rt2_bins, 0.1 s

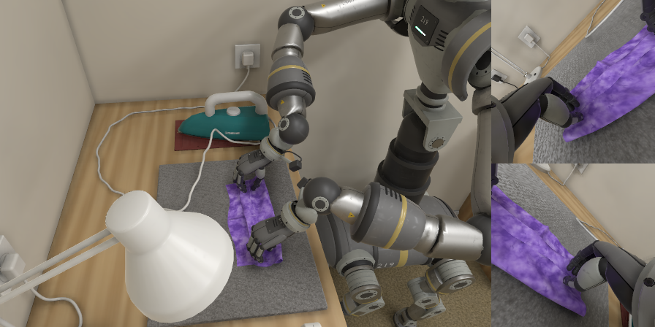R 551 131 929, 4 0 -100, 100 3 4, 10, tips 13 28 104, 17 51 105, 3 50 105, -10 51 102, -24 53 92. L 540 317 928, 4 0 -100, -100 -3 -4, 11, tips 13 -28 105, 17 -51 106, 4 -51 105, -11 -52 102, -23 -53 92. Camera 642 781 1633, -9 -72 -69, -99 12 1

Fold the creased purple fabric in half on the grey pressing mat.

0 128 128 127 128 128 128 222 128 128 128 128 128 128 128 128 128 128 128 128 128 128 128 128 128 127 128 128 128 221 128 128 128 128 128 128 128 128 128 128 128 128 128 128 128
